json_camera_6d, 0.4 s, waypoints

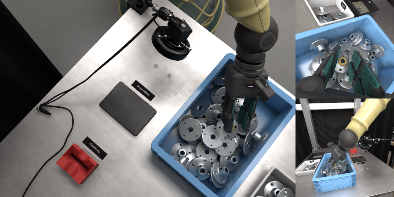R 218 54 803, -3 82 57, -99 4 -10, 30. Camera 1697, 0 -24 -97
{"arm": {"position": [0.218, 0.054, 0.803], "rotation": [0.106, 0.572, -0.814, -0.994, 0.038, -0.102], "gripper": 0.030}}

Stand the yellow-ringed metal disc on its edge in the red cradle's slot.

{"arm": {"position": [0.216, 0.068, 0.827], "rotation": [0.127, 0.547, -0.828, -0.991, 0.030, -0.132], "gripper": 0.030}}
